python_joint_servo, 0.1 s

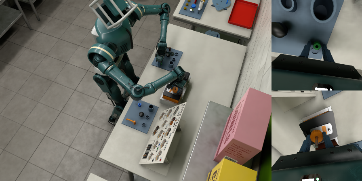R joints 75 20 -78 78 -105 93 154, 524 -82 163, 0 0 -100, -99 15 0, 39. L joints 56 53 -95 121 -125 74 73, 314 195 22, 0 -1 -100, 0 -100 1, 38. Torso joints 461. Base. Camera 664 -1018 1679, -22 46 -86, 91 41 -2
right.servo_j([1.305, 0.357, -1.369, 1.359, -1.837, 1.615, 2.687])
right.gripper.move(0.039)
left.servo_j([0.978, 0.927, -1.650, 2.105, -2.173, 1.292, 1.273])
left.gripper.move(0.038)
torso.move(0.461)
base.move(0.000, 0.000, 0.000)

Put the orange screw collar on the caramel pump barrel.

right.servo_j([1.304, 0.355, -1.368, 1.357, -1.838, 1.617, 2.709])
right.gripper.move(0.034)
